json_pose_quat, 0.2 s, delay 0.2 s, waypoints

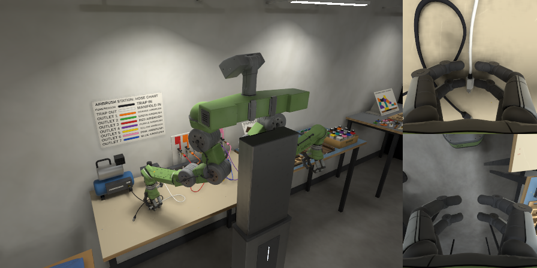R 17 -511 195, 0 0 -100, 100 -8 0, 25, tips 18 -21 131, 18 21 130, -18 21 131, -18 -21 131. L 419 383 -2, 0 -1 -100, -93 -36 0, 16, tips 18 15 131, 18 -17 131, -18 -15 131, -18 16 131. Base. Camera -776 668 982, 81 -43 -39, -48 -88 -3
{"right": {"position": [0.017, -0.511, 0.195], "rotation": [0.001, -0.734, -0.679, 0.000], "gripper": 0.025, "thumb": [0.018, -0.021, 0.131], "index": [0.018, 0.021, 0.130], "middle": [-0.018, 0.021, 0.131], "ring": [-0.018, -0.021, 0.131]}, "left": {"position": [0.419, 0.383, -0.002], "rotation": [0.002, 0.825, -0.566, 0.004], "gripper": 0.016, "thumb": [0.018, 0.015, 0.131], "index": [0.018, -0.017, 0.131], "middle": [-0.018, -0.015, 0.131], "ring": [-0.018, 0.016, 0.131]}, "base": [0.000, 0.000, 0.000]}

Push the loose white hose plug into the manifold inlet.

{"right": {"position": [0.017, -0.511, 0.194], "gripper": 0.026, "index": [0.018, 0.021, 0.131], "middle": [-0.018, 0.021, 0.130]}, "left": {"position": [0.418, 0.382, -0.003], "rotation": [0.004, 0.824, -0.566, 0.003], "gripper": 0.004, "thumb": [0.018, 0.010, 0.130], "index": [0.018, -0.009, 0.130], "middle": [-0.018, -0.013, 0.131], "ring": [-0.018, 0.014, 0.131]}}
